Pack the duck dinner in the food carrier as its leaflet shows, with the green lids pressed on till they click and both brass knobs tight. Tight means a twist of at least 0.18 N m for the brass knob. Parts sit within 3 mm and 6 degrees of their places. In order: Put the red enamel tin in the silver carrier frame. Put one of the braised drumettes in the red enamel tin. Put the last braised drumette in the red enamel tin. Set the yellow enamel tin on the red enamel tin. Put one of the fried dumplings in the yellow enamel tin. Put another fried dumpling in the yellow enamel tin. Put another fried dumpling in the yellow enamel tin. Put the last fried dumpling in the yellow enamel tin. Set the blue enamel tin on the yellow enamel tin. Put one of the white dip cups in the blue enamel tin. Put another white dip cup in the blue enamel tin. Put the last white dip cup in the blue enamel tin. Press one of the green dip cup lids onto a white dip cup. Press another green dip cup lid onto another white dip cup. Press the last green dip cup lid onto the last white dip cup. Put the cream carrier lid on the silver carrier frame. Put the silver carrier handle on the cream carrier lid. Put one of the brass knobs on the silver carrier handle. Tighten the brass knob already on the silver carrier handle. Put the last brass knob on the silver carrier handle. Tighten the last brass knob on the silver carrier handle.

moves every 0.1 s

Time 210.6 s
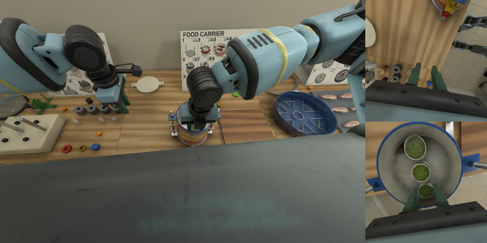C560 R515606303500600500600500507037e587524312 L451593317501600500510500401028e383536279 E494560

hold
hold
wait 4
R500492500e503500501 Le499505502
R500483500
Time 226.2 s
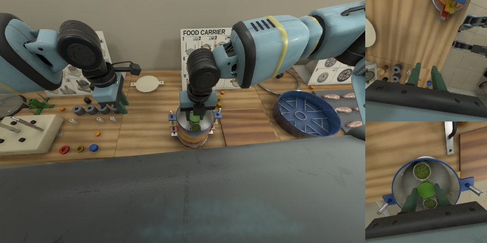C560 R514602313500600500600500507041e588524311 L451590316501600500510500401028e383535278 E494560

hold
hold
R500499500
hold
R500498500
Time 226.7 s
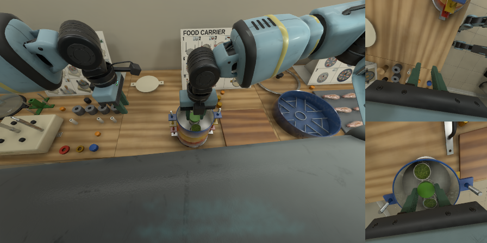C560 R514601313500600500600500507041e588524311 L451590316501600500510500401028e383535278 E494560

R500498499
hold
hold
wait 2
R501501501
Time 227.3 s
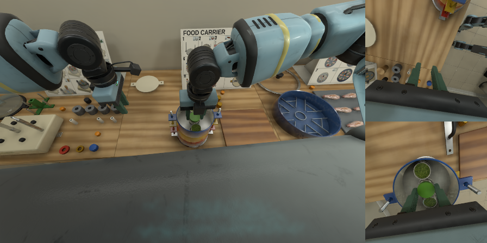C560 R514601313500600500600500507041e588523311 L451590316501600500510500401028e383535278 E494560

R501502501
R500502500
R500502499
R500502499
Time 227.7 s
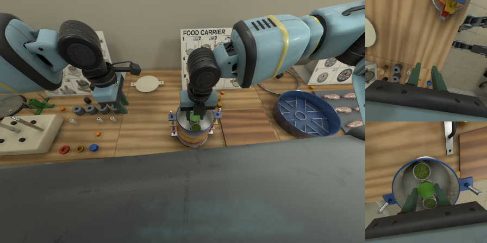C560 R515601313500600500600500507041e588524311 L451590316501600500510500401028e383535278 E494560

hold
R500501500
R500501500
R500501500
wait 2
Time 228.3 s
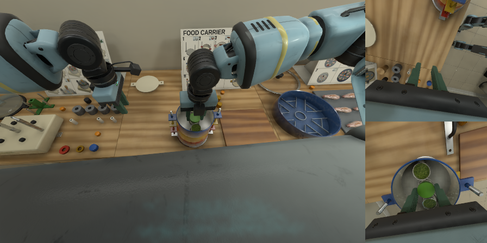C560 R515602313500600500600500507041e588524311 L451590316501600500510500401028e383535278 E494560

R500501500500500500514
R500501500500500500511
hold
hold
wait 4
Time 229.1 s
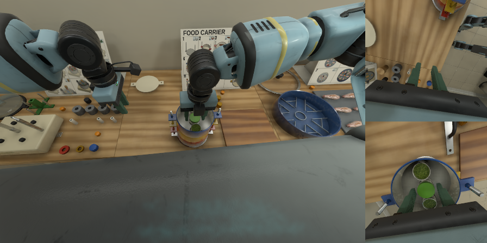C560 R515602313500600500600500507052e588524311 L451590316501600500510500401028e383535278 E494560

R501494500
R501486499
R500476500
R499469501
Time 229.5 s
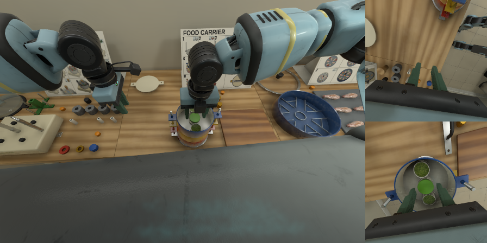C560 R515596312500600501600500507052e589522310 L451590316501600500510500401028e383535278 E494560

R500465500e503481494
R503465499e505478492
R509471501e510485492
R517479505e517492491
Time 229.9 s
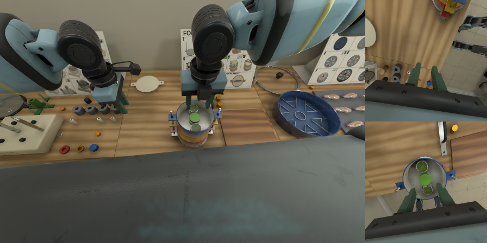C560 R516582313500600501600500507052e592514307 L451590316501600500510500401028e383535278 E494560

R527488508
R533491510
R537498510
R538498510
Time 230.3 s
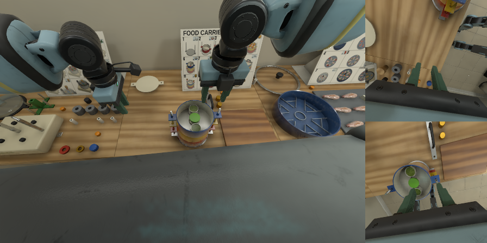C560 R529578317500600500600500507052e605515302 L451590316501600500510500401028e383535278 E494560

R538498510
R537497509e528503482
R535497509
R532497509
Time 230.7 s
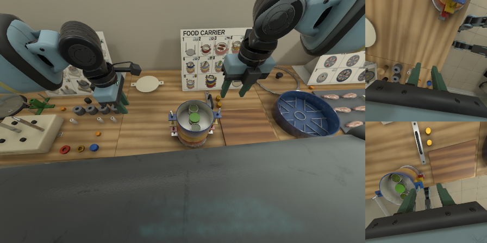C560 R545577321500600501600500507052e618518294 L451590316501600500510500401028e383535278 E494560

R524500507
R516500504
R508500502
hold
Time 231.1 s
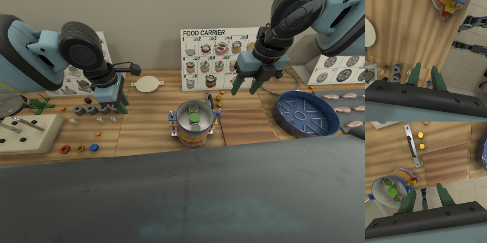C560 R553577323500600500600500507052e623520290 L451591316501600500510500401028e383535278 E494560

hold
L496501503500497500500
L492502507500494500503
L486504511500490500500
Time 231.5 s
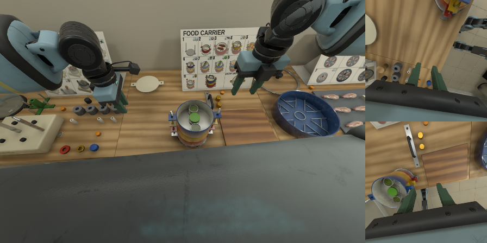C560 R553577323500600500600500507052e623520290 L449591317501600500515500401029e383535278 E494560

L481505514500487500504
L478506516500485500500
L477505517500484500503
L477505517500483500500
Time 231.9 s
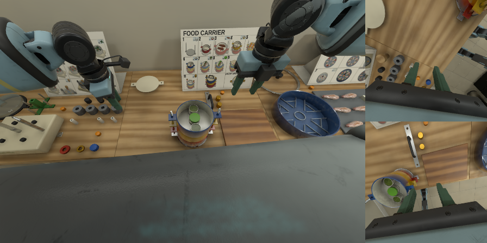C560 R553577323500600501600500507052e623520290 L440593324501600500535500406036e380537275 E494560

L476506517500483500500
L476506517500483500500
L475506517500484500505
L475505518501484501500
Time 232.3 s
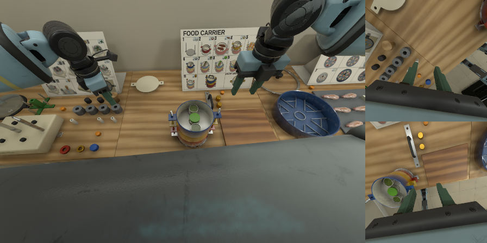C560 R553577323500600501600500507052e623520290 L430596331501600500558499418041e379539273 E494560

L476505518501483501503
L476505517500483500500
L476506517500484500500
L476508517500484500500e501500502
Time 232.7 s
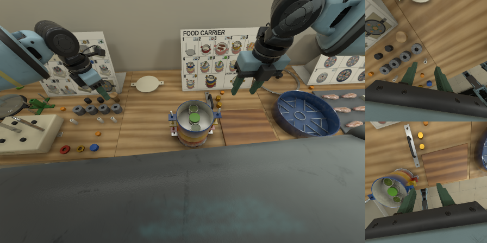C560 R553577323500600501600500507052e623520290 L419598339501600500576500435044e378540273 E494560

L477510516500484500503
L476511516500483501500
L476512515501483501500
L476513515501484500500
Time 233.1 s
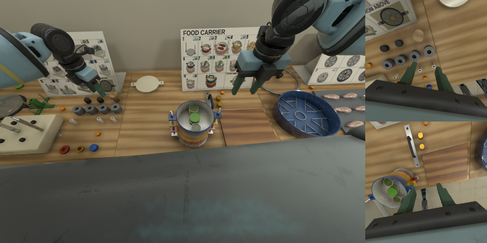C560 R553577323500600501600500507052e623519290 L410602345500600500589500454047e379541274 E494560

L477513514500484500504
L477513514500483500500
L476514514500483500500
L475514515500484500500
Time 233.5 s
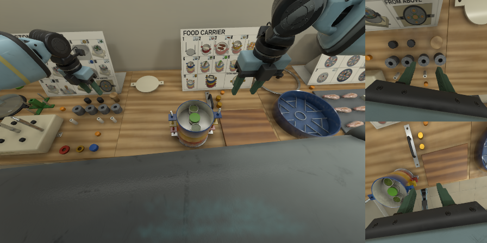C560 R553577323500600501600500507052e623519290 L398608351501600500598499480051e382544277 E494560

L476513515501484501503
L478512513501484501500
L480511510500486500500
L484508509500489500500
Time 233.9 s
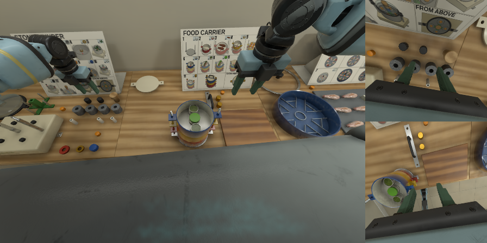C560 R553577323500600501600500507052e623519290 L389613357500600500600500503054e386547281 E494560

L489506507500492501500
L495503504
L498500501501499500500
hold
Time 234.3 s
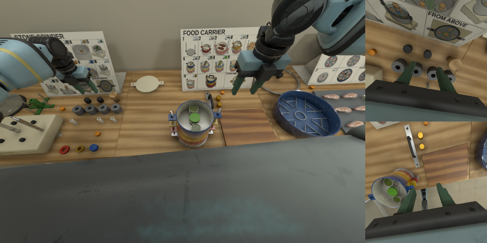C560 R553577323500600500600500507052e623519290 L386615359500600500599500511054e389549282 E494560

L500500500
hold
B500501500
B500504500
B500507500
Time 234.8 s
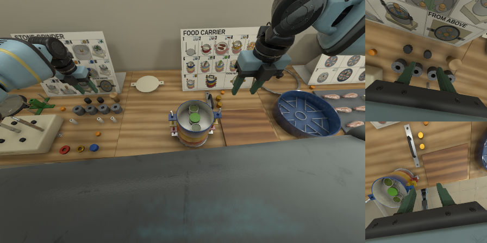C560 R553577323500600500600500507052e622519290 L386615359500600501599500510054e388549282 E494560

B500510500
B500512500
B500515500
B500517500
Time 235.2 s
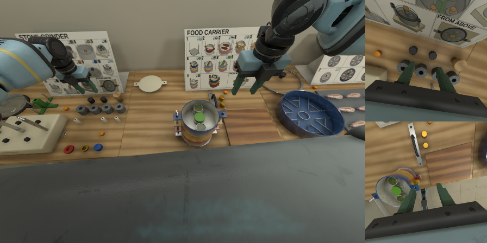C560 R553577323500600500600500507052e623519290 L386615359500600501599500510054e388549282 E494560

B500520500
B500522500
B500525500
B500527500
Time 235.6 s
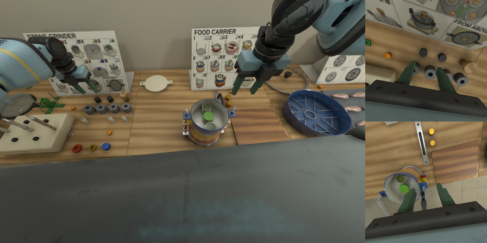C560 R553577323500600500600500507052e623519290 L386615359500600501599500510054e388549282 E494560

B500529499
B500530499
B500532500
B500534500
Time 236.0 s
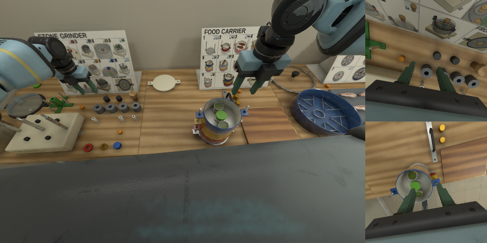C560 R553577323500600500600500507052e623519290 L386615359500600501599500510054e388549282 E494560

B500535500
B500537500
B500538500
B500539500
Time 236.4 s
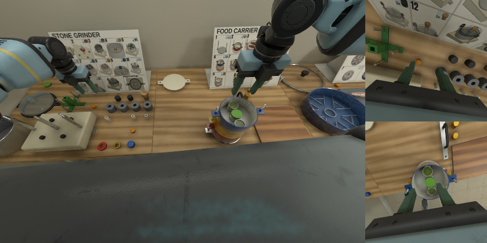C560 R553577323500600500600500507052e623519290 L386615359500600501599500510054e388549282 E494560

B500539500
B500539500
B500540499
B500540499
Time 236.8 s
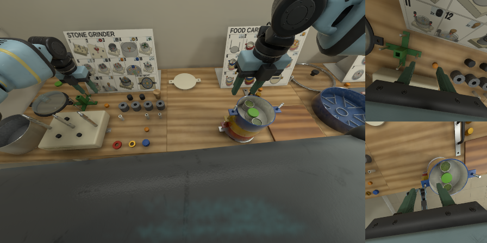C560 R553577323500600500600500507052e623519290 L386615359500600501599500510054e388549282 E494560

B500540500
B500540500
B500539500
B500539500
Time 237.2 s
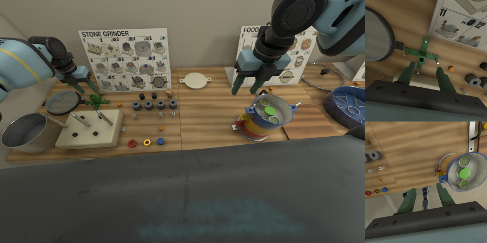C560 R553577323500600500600500507052e623519290 L386615359500600501599500510054e389549282 E494560

B500538500
B500537500
B500535500
B500534500
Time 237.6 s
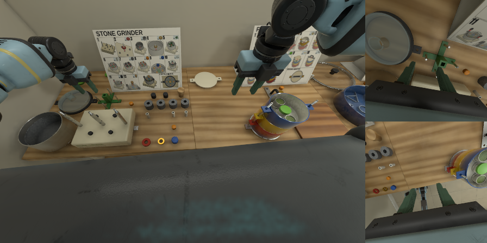C560 R553577323500600501600500507052e623519290 L386615359500600501599500510054e389549282 E494560

B500532499
B500531499
B500529500
B500527500
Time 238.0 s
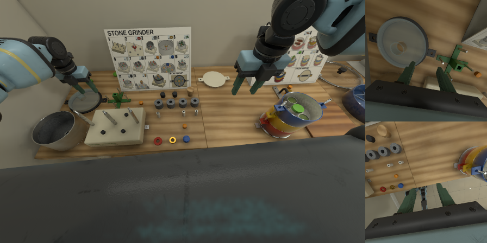C560 R553577323500600501600500507052e623519290 L386615359500600501599500510054e389549282 E494560

B500525500
B500522500
B500520500
B500518500
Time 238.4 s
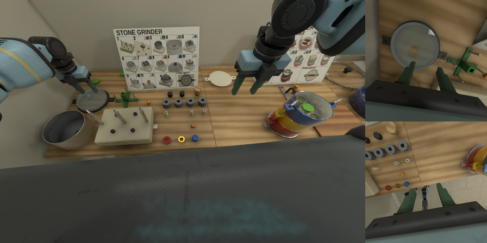C560 R553577323500600501600500507052e623519290 L386615359500600501599500510054e389549282 E494560

B500515500
B500512500
B500510500
B500507500
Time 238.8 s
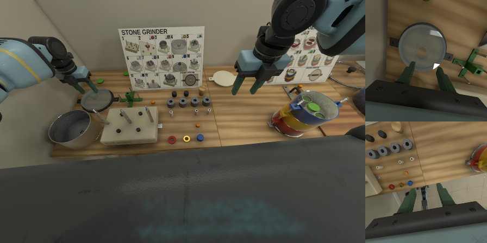C560 R553577323500600501600500507052e623519290 L386615359500600501599500510054e389549282 E494560

B500504500
hold
hold
hold
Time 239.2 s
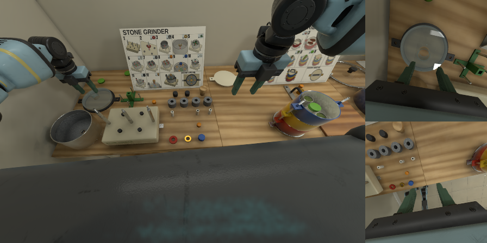C560 R553577323500600501600500507052e623519290 L386615359500600501599500510054e389549282 E494560

hold
hold
B501500500
B509501500
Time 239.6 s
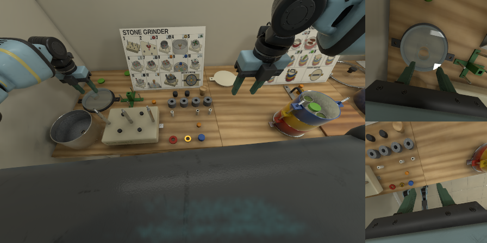C560 R553577323500600501600500507052e623519290 L386615359500600501599500510054e389549282 E494560

B523503500
B538505499
B549507499
B556508499
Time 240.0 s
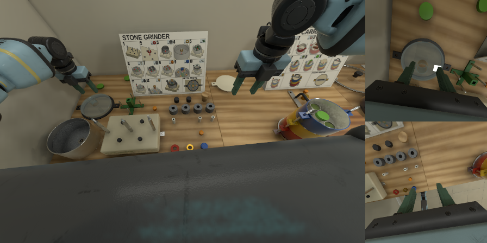C560 R553577323500600501600500507052e622520294 L386615359500600501599500510054e387549286 E494560

B558508500
B555507500
B547506500
B535504499
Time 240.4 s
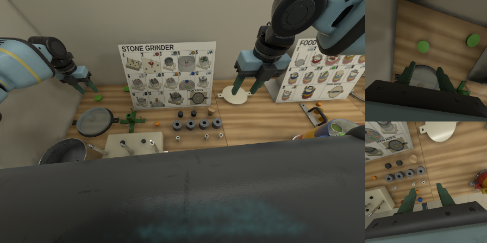C560 R553577323500600500600500507052e623519289 L386615358500600500599500510054e389548281 E494560

B520503499
hold
hold
hold
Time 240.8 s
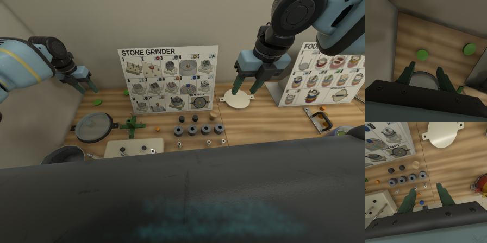C560 R553577323500600500600500507052e623519289 L386615359500600500599500510054e389549282 E494560

hold
hold
hold
hold
